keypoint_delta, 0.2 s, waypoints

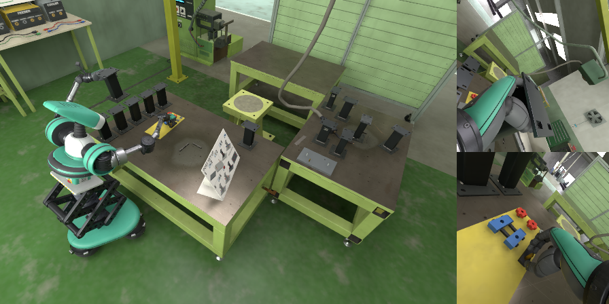R -425 1368 1624, 4 99 13, 25 -14 96, 22, tips 15 28 124, 24 65 125, 7 65 125, -10 41 66, -21 39 60. L -782 886 1556, 86 -17 -48, -49 -1 -87, 69, tips 6 -4 124, 18 -87 125, 3 -88 126, -13 -90 122, -28 -105 102. Base. Camera 1414, 4 72 69, 100 -6 0

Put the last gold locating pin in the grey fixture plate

R500502499500500496502499504t500500500i500500499m500500500r500500500l501500500 L500495497506501513492500488t511459494i503523498m501511499r500506500l500502502
